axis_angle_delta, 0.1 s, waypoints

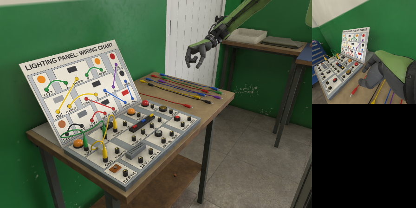R 325 -481 985, 15 69 -71, 98 -18 3, 11, tips 15 29 124, 15 66 126, 7 44 74, -10 40 66. Camera 450 547 1332, 3 -88 -47, -100 -4 1

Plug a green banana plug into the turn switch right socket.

position: -1.9 -1.1 0.0; rotation: -0.02 0.03 -1.00 2.3; gripper: 1.2; thumb: 0.0 0.0 0.0; index: -0.1 0.1 0.0; middle: 0.0 0.0 0.0; ring: 0.0 0.0 0.0
